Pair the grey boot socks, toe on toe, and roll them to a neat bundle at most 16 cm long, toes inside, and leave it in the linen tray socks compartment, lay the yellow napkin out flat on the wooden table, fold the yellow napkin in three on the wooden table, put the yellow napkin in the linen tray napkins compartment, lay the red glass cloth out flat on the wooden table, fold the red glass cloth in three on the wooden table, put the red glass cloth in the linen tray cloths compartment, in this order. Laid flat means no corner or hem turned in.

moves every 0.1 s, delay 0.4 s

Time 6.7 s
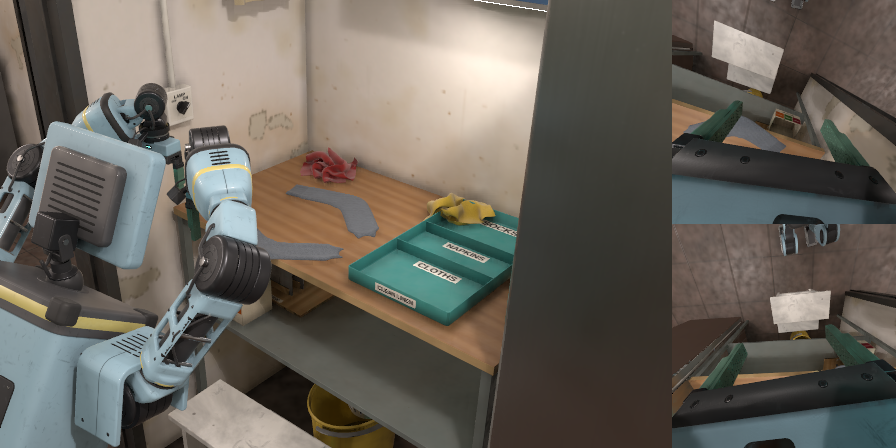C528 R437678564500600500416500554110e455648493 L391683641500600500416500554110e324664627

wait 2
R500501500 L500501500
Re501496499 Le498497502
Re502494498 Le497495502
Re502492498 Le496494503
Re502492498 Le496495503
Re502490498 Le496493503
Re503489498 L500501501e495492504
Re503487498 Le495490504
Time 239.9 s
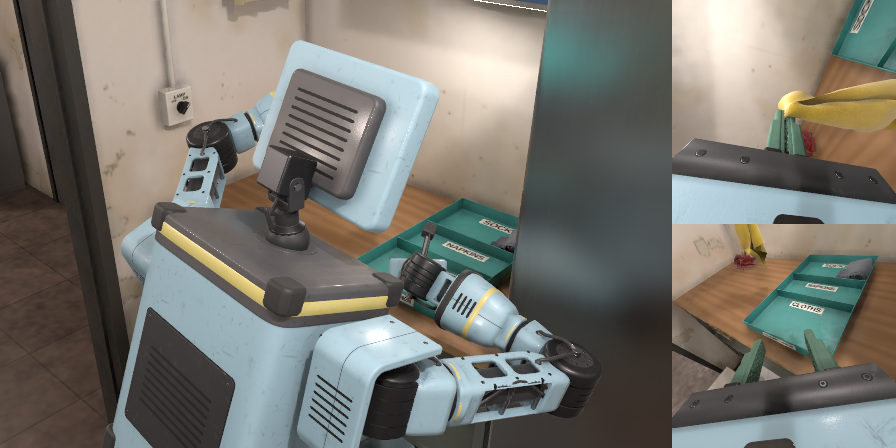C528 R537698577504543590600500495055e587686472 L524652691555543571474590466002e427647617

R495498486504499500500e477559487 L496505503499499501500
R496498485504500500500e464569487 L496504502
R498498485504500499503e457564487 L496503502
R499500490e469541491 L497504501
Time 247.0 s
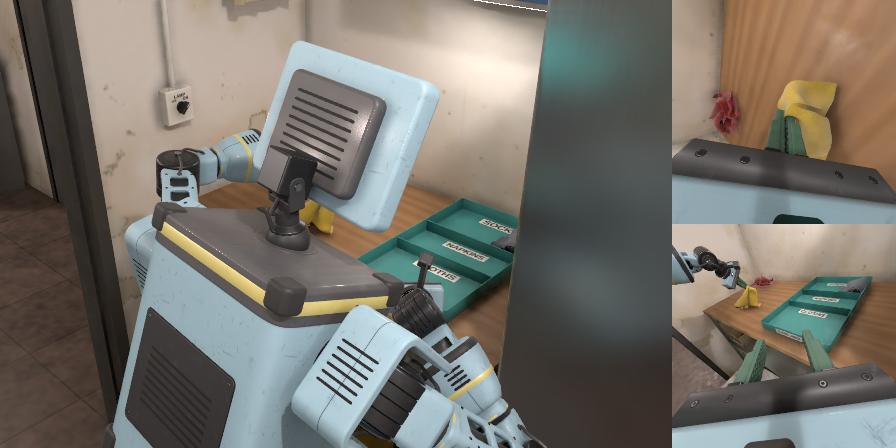C528 R532693557500527596600500500050e573722455 L484711696535578552457562435002e407663616

L519520476494501504500e516500503
Re498502500 L519518476494501504500
L519516476495501504500
L518513478495500503500
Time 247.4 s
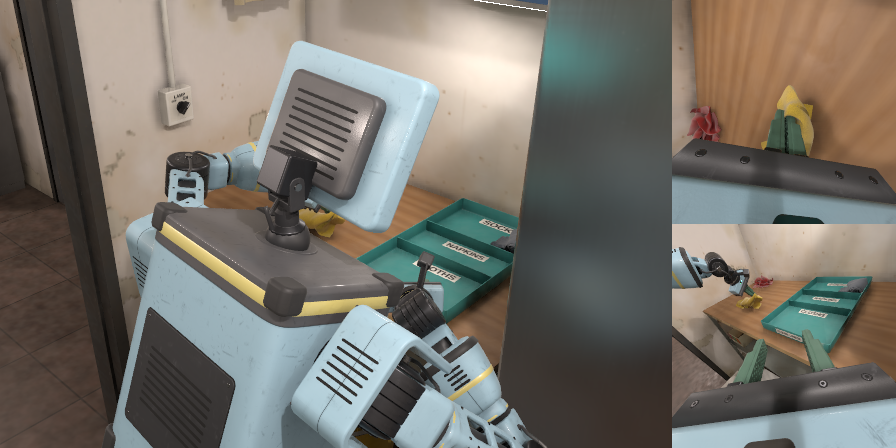C528 R532693557500527596600500500050e573722455 L493722685531585543451553431002e412664618

L515515479495500504500
R500500500 L512508484497500503500
L509506488498500501500
hold
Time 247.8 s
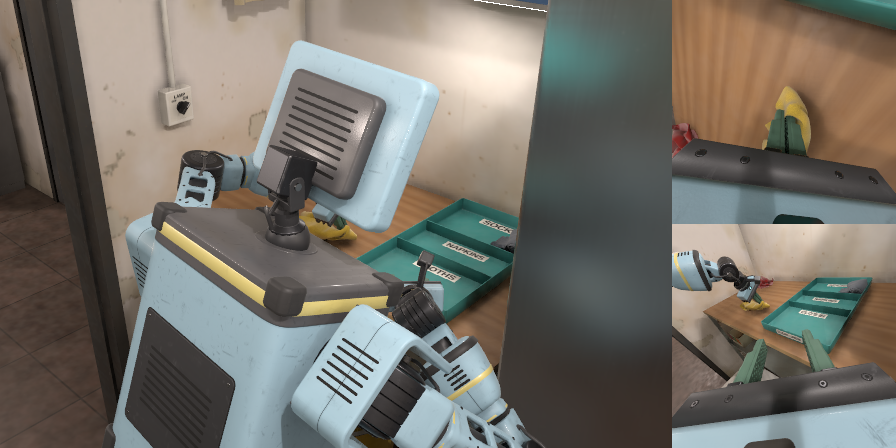C528 R532693557500526596600500500050e572722455 L501730674526590536448544427002e420664619

L501501499499500500500
L500500500
hold
hold
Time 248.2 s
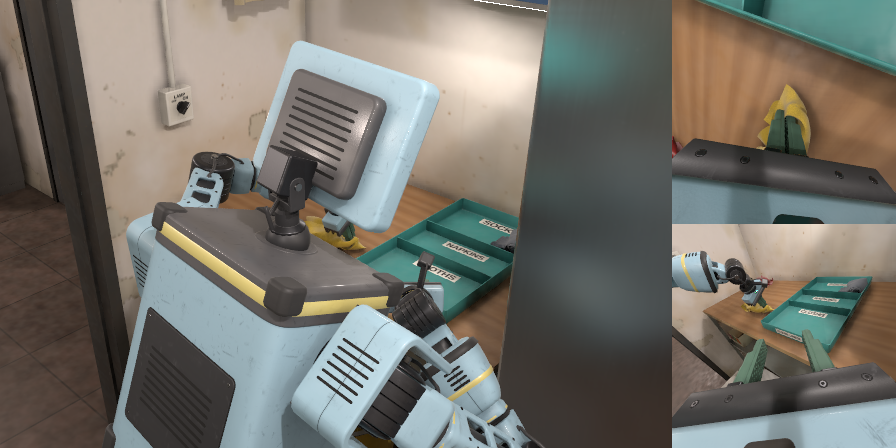C528 R532693557500527596600500500050e572723455 L506734668523592532447539425002e425665619

hold
hold
hold
L500500500500500500515
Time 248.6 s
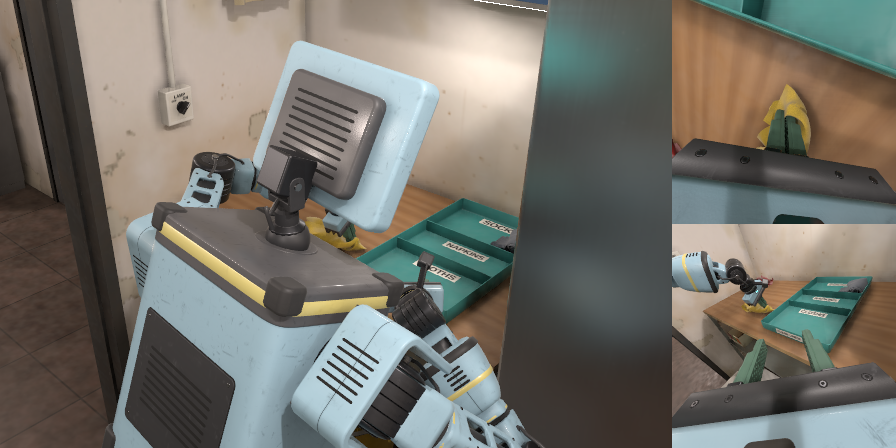C528 R532693557500527596600500500050e572723455 L506734668523592531446539425002e426665619

L500500500500500500506
hold
hold
hold
hold
